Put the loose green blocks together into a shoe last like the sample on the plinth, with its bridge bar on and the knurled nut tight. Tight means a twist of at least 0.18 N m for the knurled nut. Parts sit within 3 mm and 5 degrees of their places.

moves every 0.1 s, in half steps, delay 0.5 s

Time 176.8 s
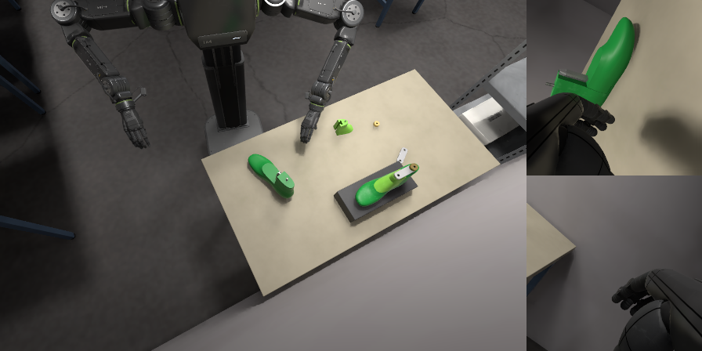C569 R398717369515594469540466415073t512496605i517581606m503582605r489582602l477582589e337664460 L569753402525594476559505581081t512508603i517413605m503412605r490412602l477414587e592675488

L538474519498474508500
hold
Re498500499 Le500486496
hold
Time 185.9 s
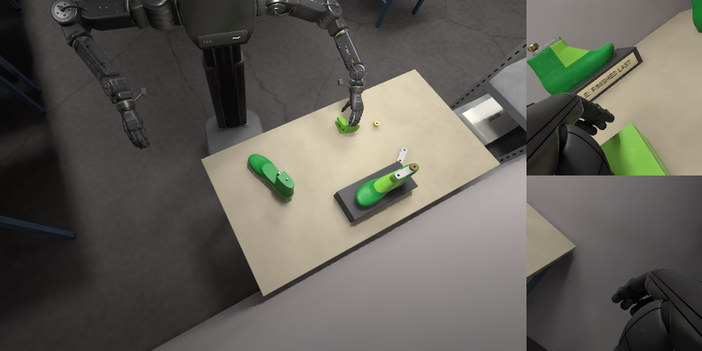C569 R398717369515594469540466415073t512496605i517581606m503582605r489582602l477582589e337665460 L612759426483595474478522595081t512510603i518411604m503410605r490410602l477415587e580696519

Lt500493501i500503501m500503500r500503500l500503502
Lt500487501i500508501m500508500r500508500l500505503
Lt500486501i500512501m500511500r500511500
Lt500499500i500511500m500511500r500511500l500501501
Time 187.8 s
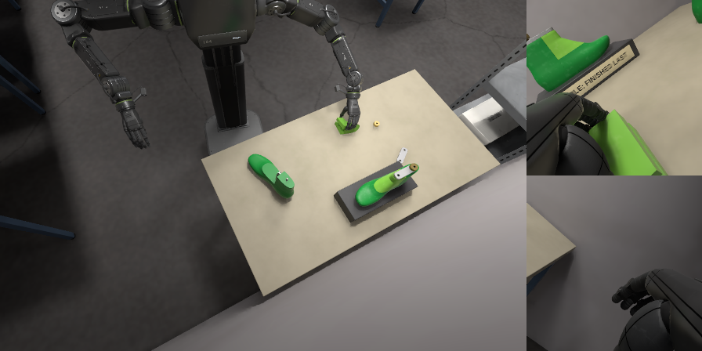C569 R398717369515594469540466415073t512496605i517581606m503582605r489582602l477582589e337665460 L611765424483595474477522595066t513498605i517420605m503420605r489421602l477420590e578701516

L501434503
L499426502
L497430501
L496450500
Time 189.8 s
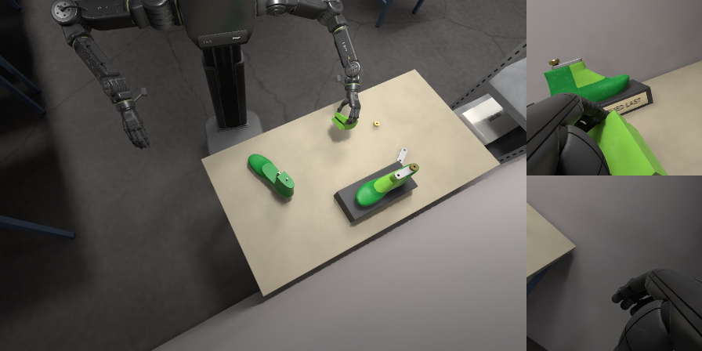C569 R398717369515594469540466415073t512496605i517581606m503582605r489582602l477582589e337665459 L601743416465582454457530585066t512499604i518420605m503420606r490421602l476420590e580693522

L453482466484480537500
L454482465486480538500
L452484464488482539500
L453484462489482540500
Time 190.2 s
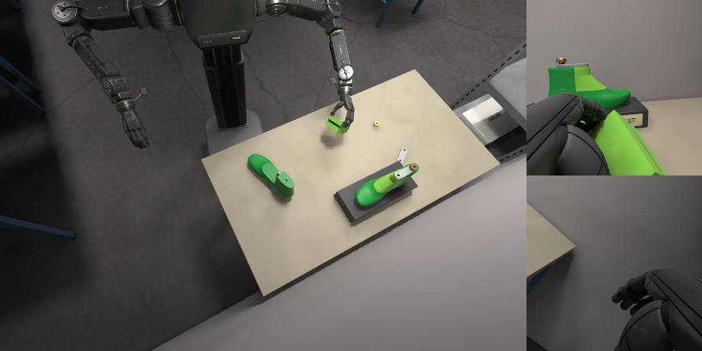C569 R398717369515594469540466415073t512496605i517581606m503582605r489582602l477582589e337665460 L591739408455564438438528574066t512499604i518420605m503420606r490421602l476420590e579695521

L452488464489482540500t500474498i500512501m500504500r499505501l502502501e482540480
L452488464491482541500e478546479
L452488464494484544500e480542476
L452486464497486543500r500504500l500502501e484536472
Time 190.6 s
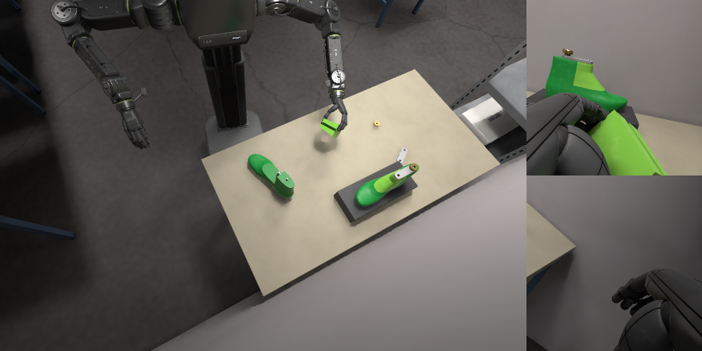C569 R398717369515594469540466415073t512496605i517581606m503582605r489582602l477582589e337665459 L583736401450547427425517563066t512499604i518420605m503420606r490421602l476420590e578699518

L454486465499488544500
L453488466501488545500
L454488465503490544500e483530466
L452490464503490544500e481532462
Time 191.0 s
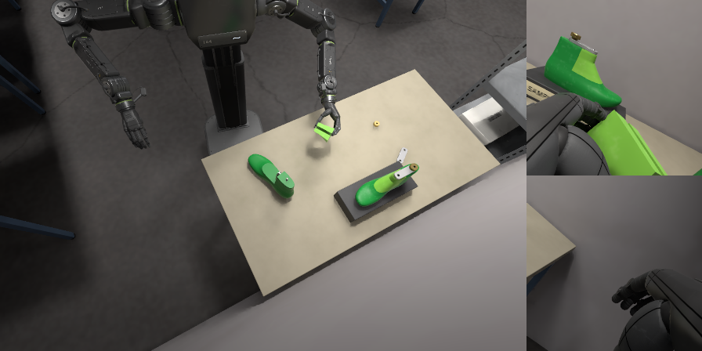C569 R398717369515594469540466415073t512496605i517581606m503582605r489582602l477582589e337665460 L575734394448529420416500554066t512499604i518420605m503420606r489422603l478420590e575706514

L450492462506492544500e485528460
L451492465508494545500
L453492466509496543500e484524457
L453492466511496544500e482524456
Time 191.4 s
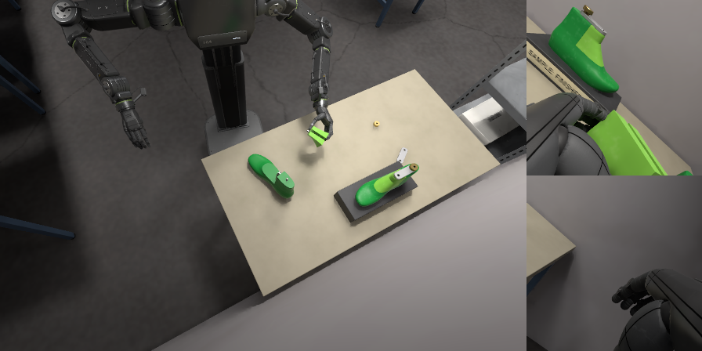C569 R397717369515594469540466415073t512496605i517581606m503582605r489582602l477582589e337665460 L568732388449517416415479548066t512499604i518420605m503420606r489421602l477420590e573710510

L454492465513500543500e490516452
L455492463516502543500e500504446
L456494461517506541500t501474498r501504500l499502501
L454496460520508540500
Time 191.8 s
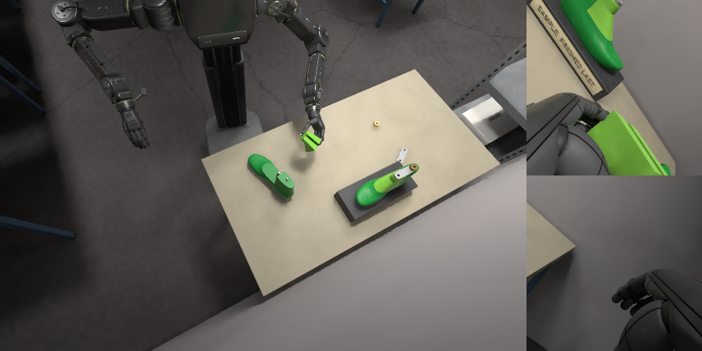C569 R397717369515594469540466415073t512496605i517581606m503582605r489582602l477582589e337665460 L559730381449507414422455543066t512499604i518420605m503420606r489421602l477420590e571715504

L455496463521510539500
L454496465523510540500
L456496464524512538500
L456494464525514536500
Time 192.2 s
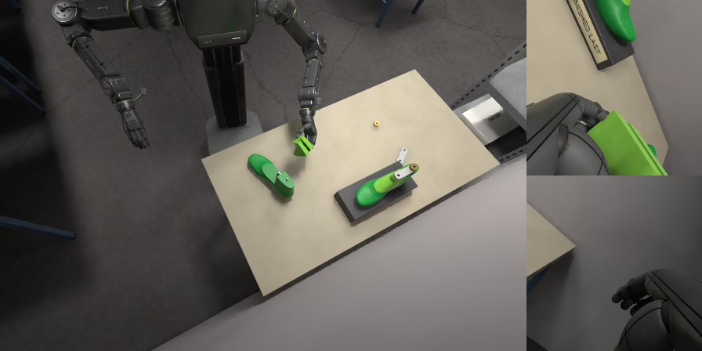C569 R397717369515594469540466415073t512496605i517581606m503582605r489582602l477582589e337665460 L550729373449500414439430537066t512499604i518420605m503420606r489421602l477420590e569718493

L459494460524514534500
L459496460526516535500
L459498460527518533500
L459498463525520532500
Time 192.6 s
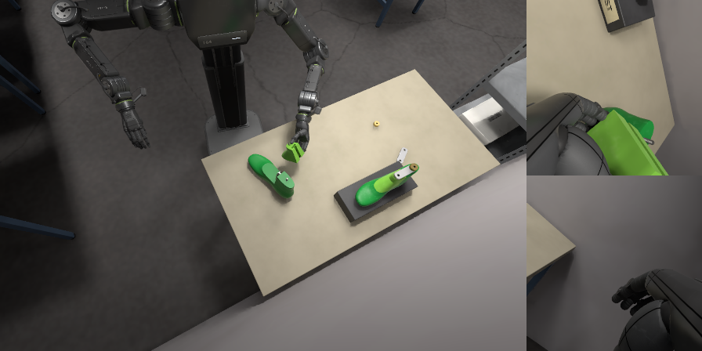C569 R397717369515594469540466415073t512496605i517581606m503582605r489582602l477582589e337665460 L542729367445498417457415531066t513499604i518420605m503420606r490421602l477420590e569717485

L462496467523518528500
L467494473520516524500
L480496483515510514500
hold
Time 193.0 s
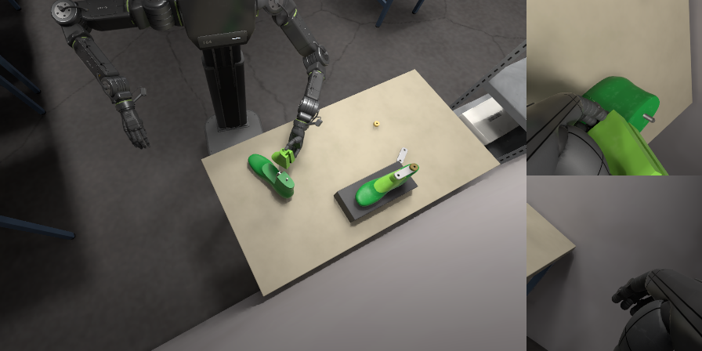C569 R397717369515594469540466415073t512496605i517581606m503582605r489582602l477582589e337665460 L533728359437498423482403518066t513499604i518420605m503420606r490421602l477420590e568715471

L497498501
L501496503
hold
hold
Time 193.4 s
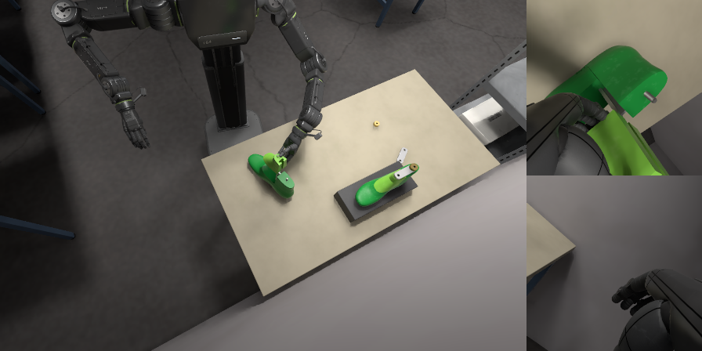C569 R397717369515594469540466415073t512496605i517581606m503582605r489582602l477582589e337665460 L528728354430497428497400507066t513499604i518420605m503420606r490421602l477420590e565714463

hold
hold
L503498502
L503498502499500502500
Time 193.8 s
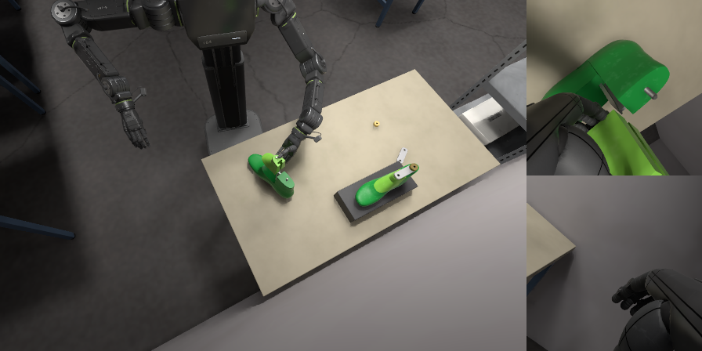C569 R397717369515594469540466415073t512496605i517581606m503582605r489582602l477582589e337665460 L527728353429498429498400505066t513499604i518420605m503420606r490421602l477420590e564714460

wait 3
L500504500
L502510497498502499500
L503514495497504501500
L503514495t499474498i500513501m501504500r500505501l501502501
